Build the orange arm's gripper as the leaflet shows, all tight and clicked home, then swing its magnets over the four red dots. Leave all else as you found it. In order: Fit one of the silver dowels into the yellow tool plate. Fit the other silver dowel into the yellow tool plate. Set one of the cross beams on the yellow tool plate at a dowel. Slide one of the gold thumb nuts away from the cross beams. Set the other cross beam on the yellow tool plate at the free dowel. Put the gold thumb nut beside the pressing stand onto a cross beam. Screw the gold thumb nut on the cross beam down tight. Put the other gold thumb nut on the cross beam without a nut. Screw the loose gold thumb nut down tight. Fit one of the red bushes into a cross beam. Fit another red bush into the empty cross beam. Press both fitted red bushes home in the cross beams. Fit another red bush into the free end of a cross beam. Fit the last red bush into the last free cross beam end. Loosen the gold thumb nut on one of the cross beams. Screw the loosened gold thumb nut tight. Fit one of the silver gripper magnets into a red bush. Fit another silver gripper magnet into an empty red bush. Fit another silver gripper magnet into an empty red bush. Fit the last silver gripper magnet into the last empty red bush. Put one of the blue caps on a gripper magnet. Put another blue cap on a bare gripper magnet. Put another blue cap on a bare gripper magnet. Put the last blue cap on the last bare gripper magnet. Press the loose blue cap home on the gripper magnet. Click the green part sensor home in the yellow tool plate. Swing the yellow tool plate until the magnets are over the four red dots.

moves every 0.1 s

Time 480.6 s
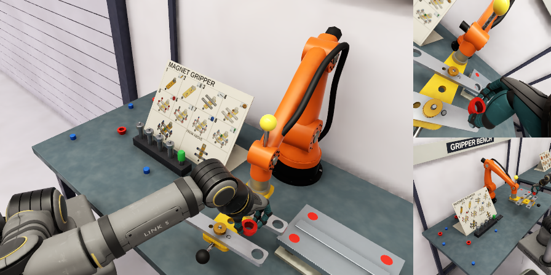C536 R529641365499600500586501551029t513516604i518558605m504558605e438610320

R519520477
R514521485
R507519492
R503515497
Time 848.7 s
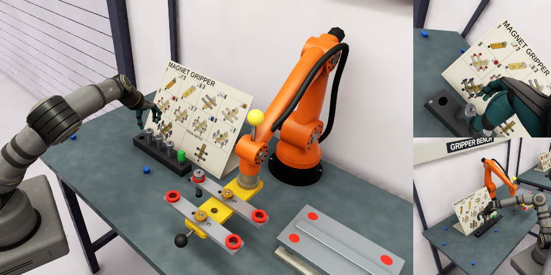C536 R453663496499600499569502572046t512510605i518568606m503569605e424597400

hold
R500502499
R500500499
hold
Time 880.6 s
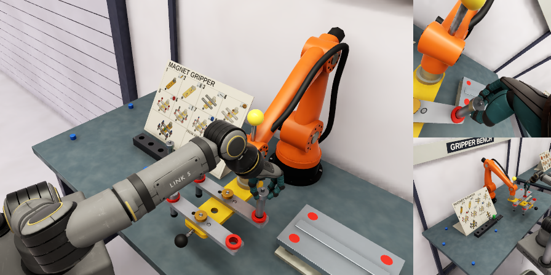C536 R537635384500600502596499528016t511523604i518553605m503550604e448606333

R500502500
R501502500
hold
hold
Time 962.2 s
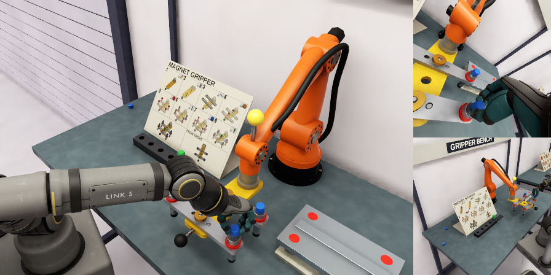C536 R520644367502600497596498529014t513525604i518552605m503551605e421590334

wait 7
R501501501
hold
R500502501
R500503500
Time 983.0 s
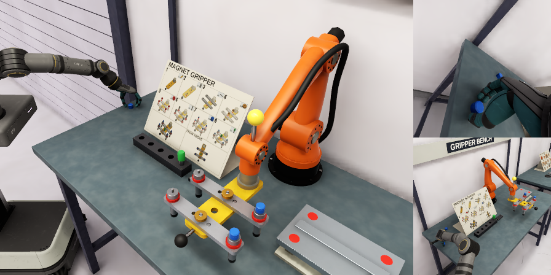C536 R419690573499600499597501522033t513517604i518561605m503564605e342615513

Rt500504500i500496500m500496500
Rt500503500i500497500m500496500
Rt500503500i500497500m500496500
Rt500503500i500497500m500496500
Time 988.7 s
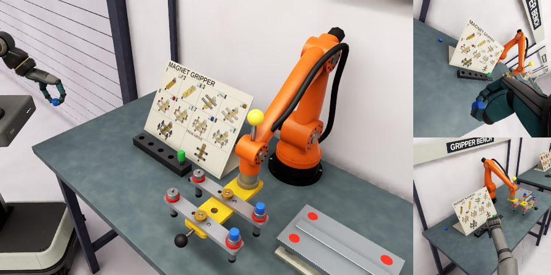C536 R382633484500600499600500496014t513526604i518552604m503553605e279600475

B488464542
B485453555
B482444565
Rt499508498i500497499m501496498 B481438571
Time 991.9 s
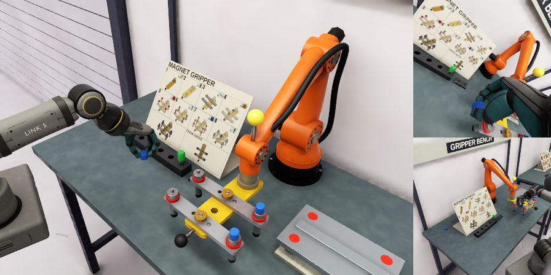C536 R465633417500600499588500547015t513526604i518553605m503553605e379600359

B512466502
B510474501
B507483501
B503491500
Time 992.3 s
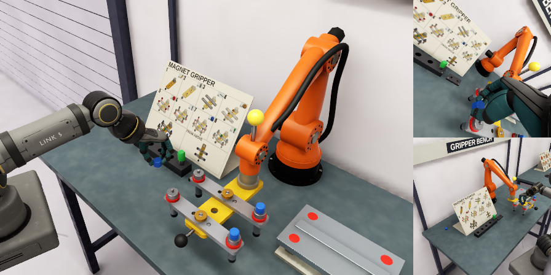C536 R473633411500600499588500547015t513526604i518553605m503553605e389600351

hold
hold
hold
hold
hold
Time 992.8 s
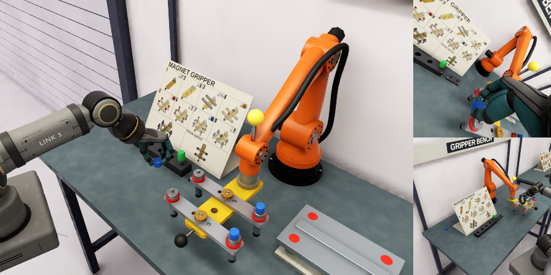C536 R473633411501600499588500547015t513526604i518553605m503553605e389600351

hold
R503501498
R506503496499500500500t501506499
R510505491499500499500
R512507488498501499500
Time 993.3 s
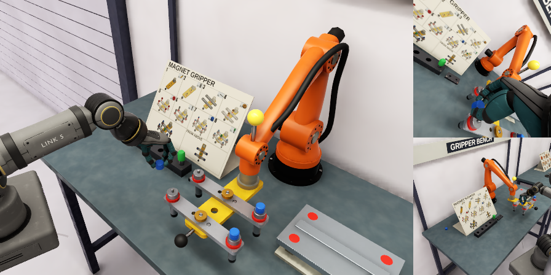C536 R475634409501600498588500547014t514526605i518553605m503553605e389600351

R515509484498501499500
R517510483497501498500
R518512483
R516513485498501498500
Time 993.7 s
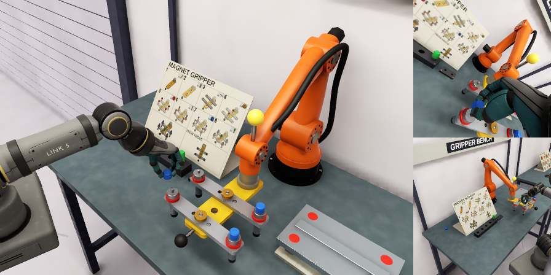C536 R480638403503600496589500546014t514526605i518553605m503553605e391601351

R511514489
R506515495
R503513499
R502510500
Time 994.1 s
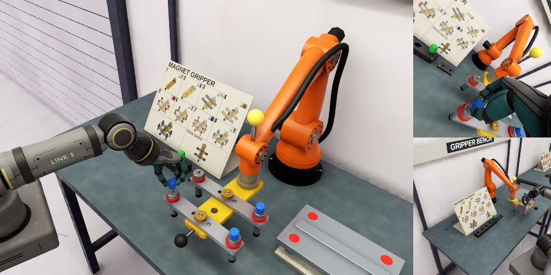C536 R483643401503600495589499545014t514526605i518553605m503553605e392603350

R501506500
Re502504498
hold
hold
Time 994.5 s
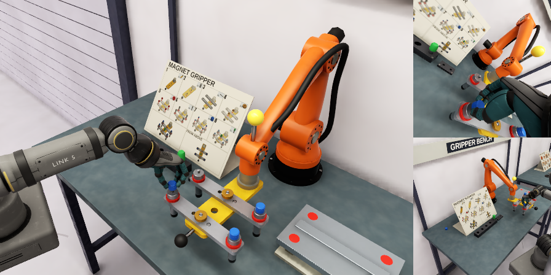C536 R483644401503600495589499545014t514526605i518553605m503553605e392604349

hold
hold
R500500499
hold
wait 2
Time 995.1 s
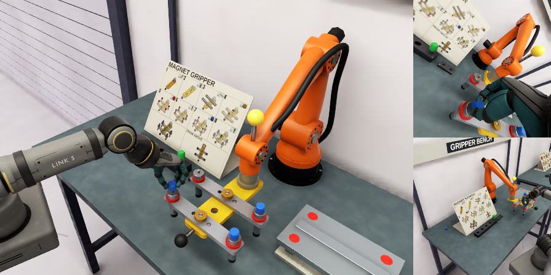C536 R483644401503600495589499545014t514526605i518553605m503553605e392604349

R500499499
hold
R500499498
hold
hold
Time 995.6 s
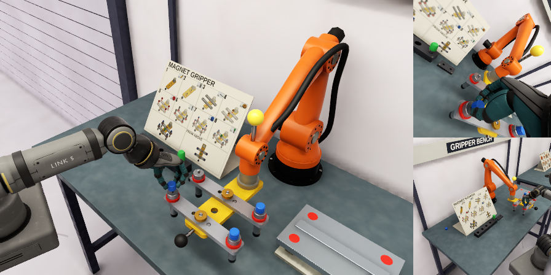C536 R483644400503600495589499545014t514526605i518553605m503553605e392604349

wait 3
R501500501
hold
R501501501
R500502500
R500503501
R499503501t499505498i499498499
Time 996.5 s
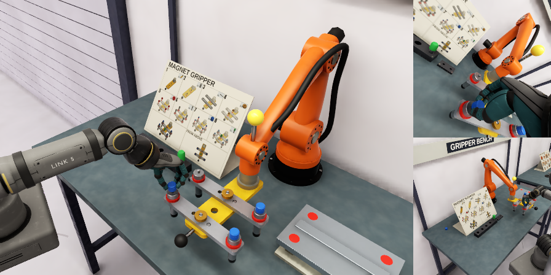C536 R483644400503600495589499545014t514526605i518553605m503553605e392604349

R500503501
R500503501
R500503500
hold
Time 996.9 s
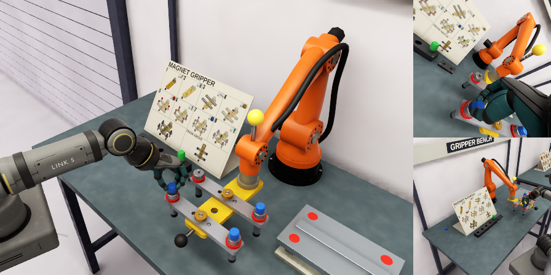C536 R482645400503600495589499545014t513526604i518553605m503554605e392604349

R500502500
R501501501
hold
hold
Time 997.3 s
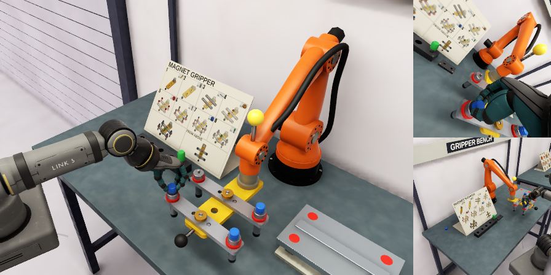C536 R483646400503600495589499545014t513526604i518553605m503553605e392604349

hold
R500500500
R500501500
R500502500
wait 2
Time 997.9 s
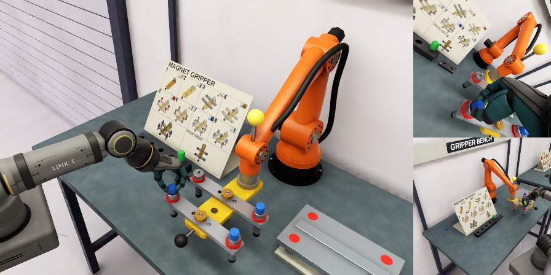C536 R482646400503600495589499545014t513526604i518553605m503554605e392604349

R500501501
hold
R501501501
R501501500
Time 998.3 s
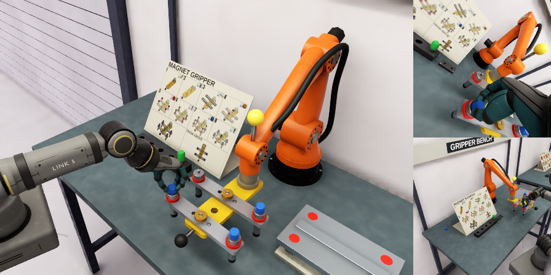C536 R482646401503600495589499545014t513526604i518553605m503553605e392604349

R501501500
R501501500
hold
hold
R500501501
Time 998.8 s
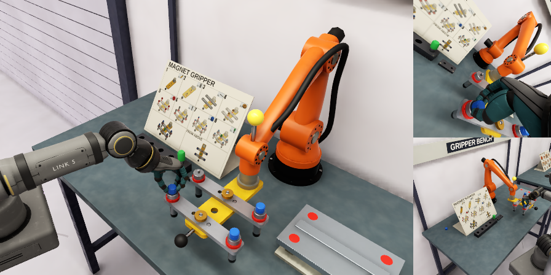C536 R483647400503600495589499545014t513526604i518553605m503553605e392604349

hold
hold
Rt500506499i500497500
Rt500507498
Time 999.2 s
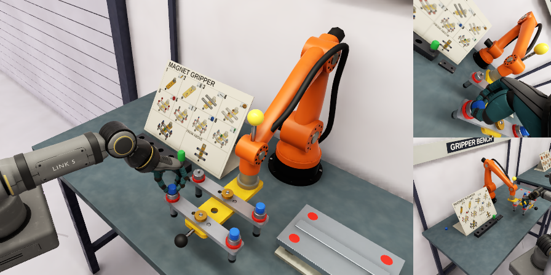C536 R482647401504600495589499545014t513526604i518553605m503553605e392604349

Rt500508498i500496499m501496498
hold
hold
R501501500t501512496i499493498m500494498
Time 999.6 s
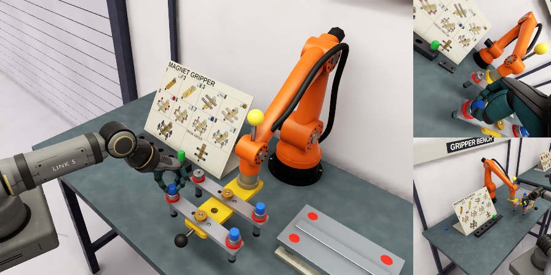C536 R482647401503600495589499545014t513527604i518552605m504553604e392604349

R501502500t501516494i499491497m500493497
R501503500t501517494
R501504500i500490497m500493497
R501504500
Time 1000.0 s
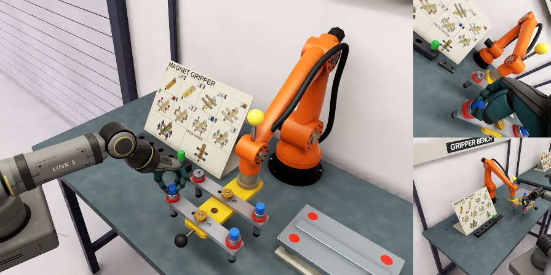C536 R483647401504600495589499545012t513527604i518552605m503553604e392604349

R501505500
hold
R501505500
R501505500
R501506500
hold
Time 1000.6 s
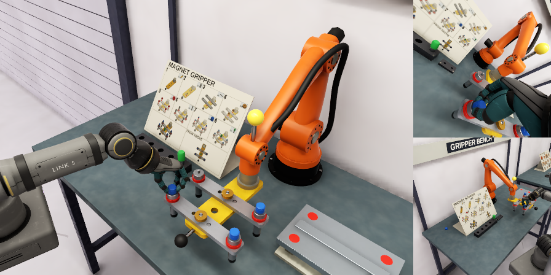C536 R482648401504600495589499545011t513528604i518550604m503553604e392604349

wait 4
R501504500
hold
R501503500
R501501500
R501500500
R501499500t503515495m501492498
R500498500
R500497500
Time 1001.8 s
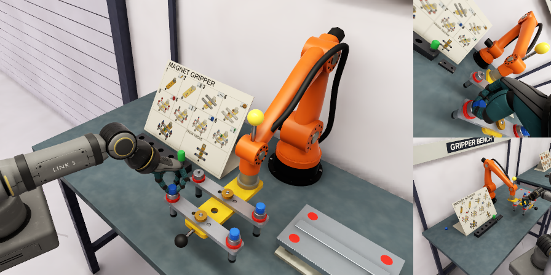C536 R483647400504600495589499545009t514530603i518550605m503553605e392604349

hold
R500497501
hold
Rt500513495m501492496
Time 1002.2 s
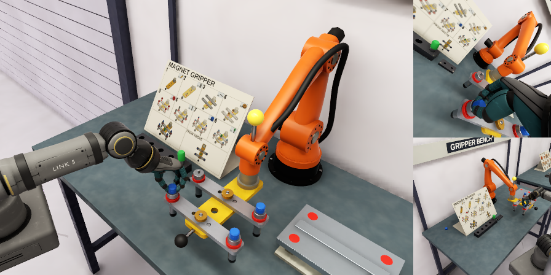C536 R483647400503600495589499545009t515530604i518550605m503553605e392604349

hold
hold
hold
R500500500
R500501500
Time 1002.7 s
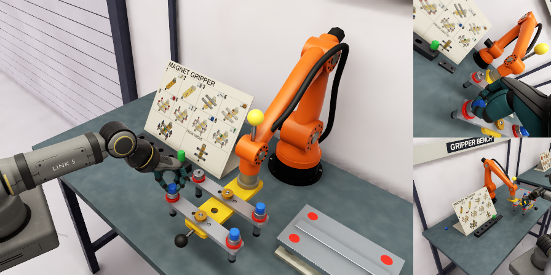C536 R483647401504600495589499545009t515530604i518550605m504553605e392604349

R500502500
R500502501t500515494i499490496m500493497
hold
hold
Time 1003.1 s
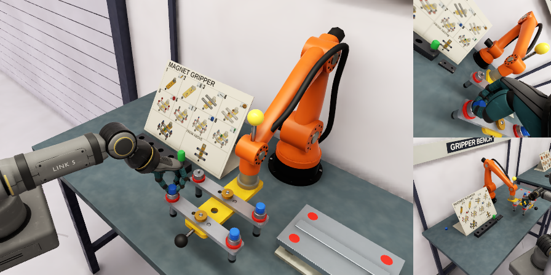C536 R482647401504600495589499545007t514531603i518549604m503552605e392604349

hold
R500500500t501511496i499493498m500495499
Rt500504499i500498500m500498500
Rt500499500i500501500m500501500
Rt500498500i500501500
Rt500498500i500502500m500503500
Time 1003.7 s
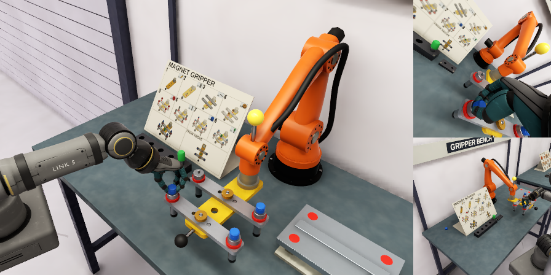C536 R482647401504600495589499545010t514529604i518551605m503553605e392604349

Rt500498500i500502500m500503500
Rt500494500i500506500m500506500
Rt499488501i500512500m500510500
Rt499488501
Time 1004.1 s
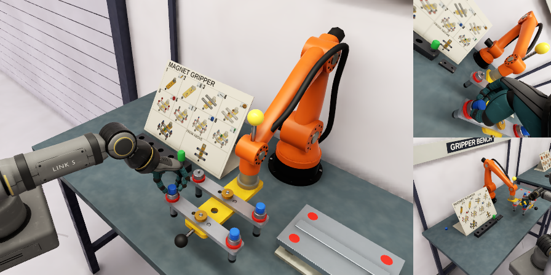C536 R482647401503600495589499545026t513522604i519559605m503561605e392604349

Ri499508500
Rt500495500
Rt500497500
hold
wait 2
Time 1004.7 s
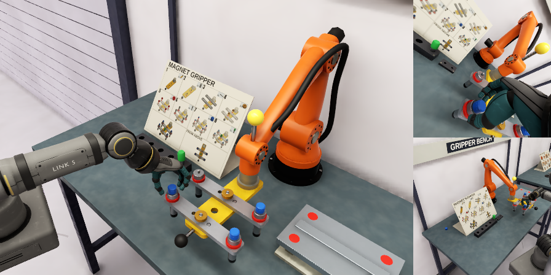C536 R482647401503600495589499545038t513514604i518564605m503565605e392604349

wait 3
R500493500
R499485501
R496477505500499500500
R491475511500498501500
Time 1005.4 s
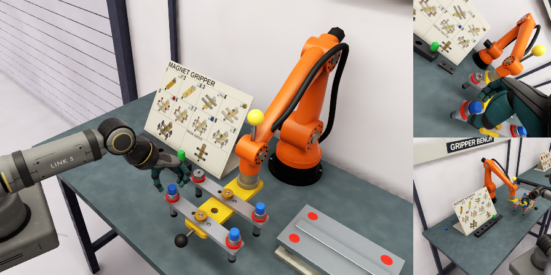C536 R482645401504600495589499545038t513514604i518564605m503565605e391603349

R482481524500497501500e496493503
R474490534500495501500
R467496542501494501500
R464498545501494502500
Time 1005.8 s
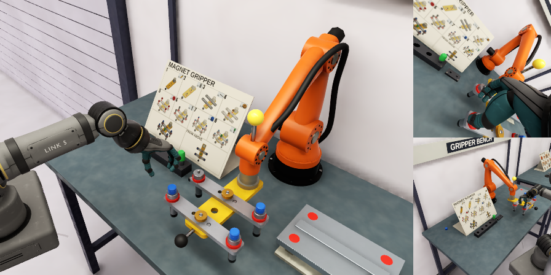C536 R474639410503600495587500550038t513514604i518564605m503565605e389600350

R463499546502494502500e494491505
R462501546502494502500
R462502546502494502500e498494506
R463501545501493501500
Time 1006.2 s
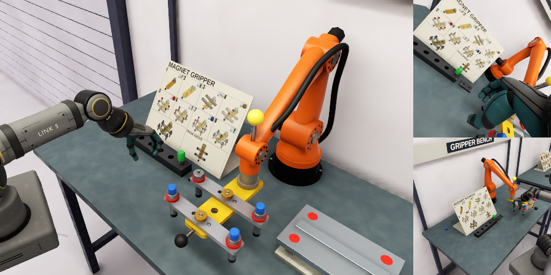C536 R461639425501600497583500555038t513514604i518564605m503565605e387597352

R463500545501493501500
R463499544501493501500e502490510
R466499540502495502500
R472500534501496502500
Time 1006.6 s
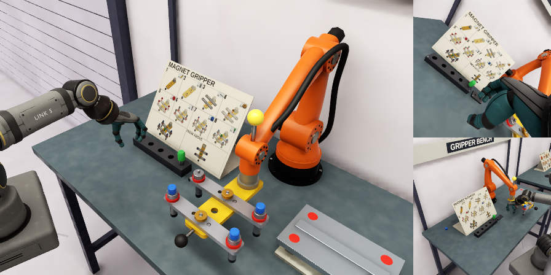C536 R450639438501600498579501561038t513514604i518564605m503565605e388594356

R480501525501497501500
R487500517501497501500
R493500510
hold
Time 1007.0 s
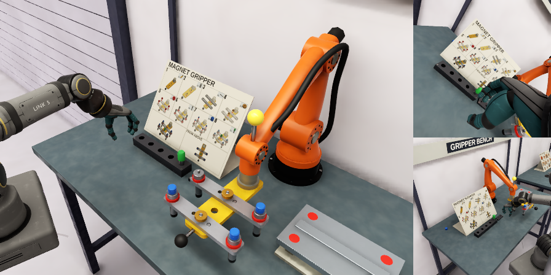C536 R443639447500600499577501564038t513514604i518564605m503565605e388592359

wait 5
R501500499
hold
hold
hold
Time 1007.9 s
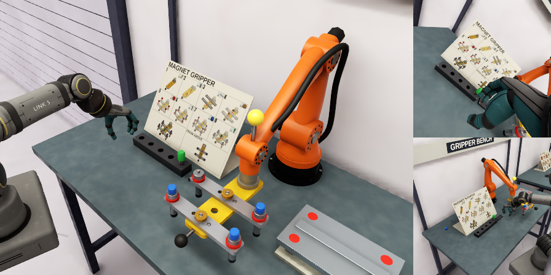C536 R443639447499600499577501564038t513514604i518564605m503565605e388592359

hold
B498504500
B496512500
B492521499
B489530499
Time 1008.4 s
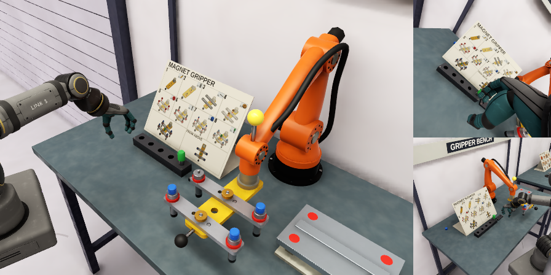C536 R441639448499600499577501564038t513514604i518564605m503565605e385592361

B486538499
B483546498
B481552498
B479558498
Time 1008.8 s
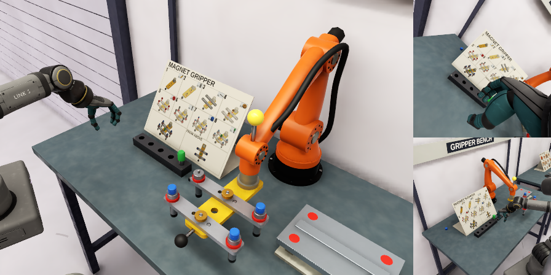C536 R425639460499600499577501564038t513514604i518564605m503565605e370592373

B477563498
B475567497
B474570497
B474571498
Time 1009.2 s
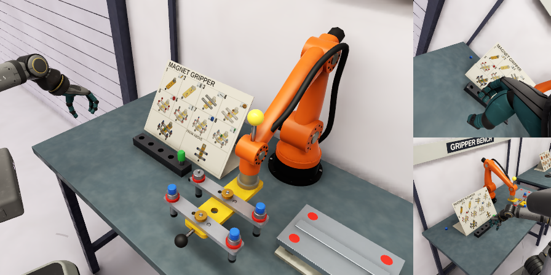C536 R406639475499600499577501563038t513514604i518564605m503565605e347592390

B474571498
B475569498
B476567497
B477563497
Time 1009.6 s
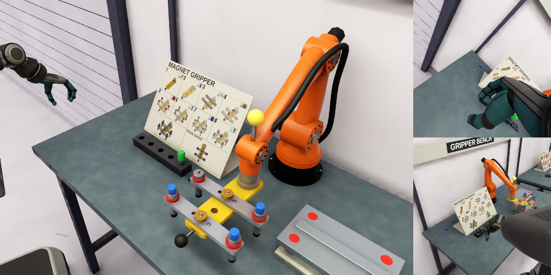C536 R380639495499600499578501563038t513514604i518564605m503565605e324592408

B478559498
B480553498
B483547498
B486539499
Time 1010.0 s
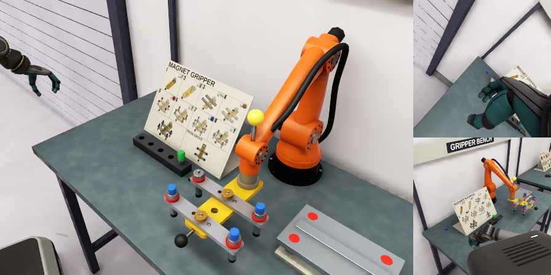C536 R362639509500600499578501562038t513514604i518564605m503565605e305592422

B489531499
B492522499
B495513499
B498506499
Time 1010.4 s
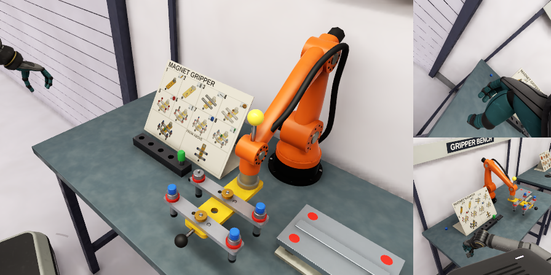C536 R354639516500600499578501562038t513514604i518564605m503565605e297592429

B502506494
B505512485
B509521475
B512529466
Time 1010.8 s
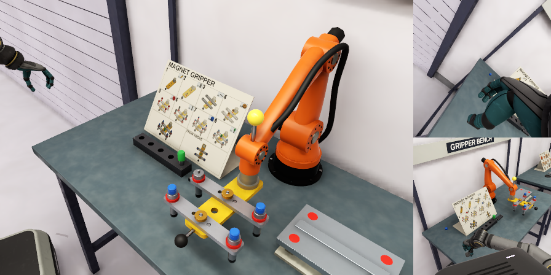C536 R355639516499600499580501560038t513514604i518564605m503565605e295592433

B516536458
B519542450
B522548442
B524554435
